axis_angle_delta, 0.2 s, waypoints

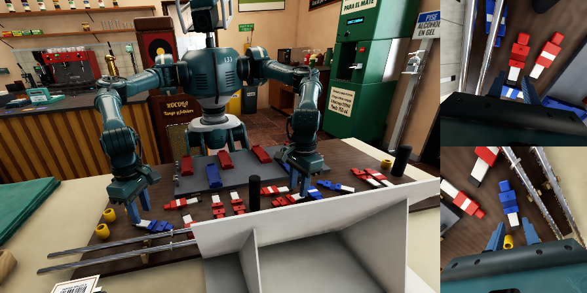R 606 -300 63, 0 0 -100, 91 -41 0, 36. L 609 149 55, 0 0 -100, -99 -15 0, 36. Base. Camera 1054 -136 438, -90 13 -43, 17 98 -7

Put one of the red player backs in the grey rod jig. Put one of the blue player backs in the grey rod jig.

right position: 0.0 0.1 -0.7; rotation: -0.35 -0.37 0.86 0.4
left position: 0.0 0.0 0.0; rotation: -0.11 -0.33 -0.94 0.3
base: 0.0 0.0 0.0
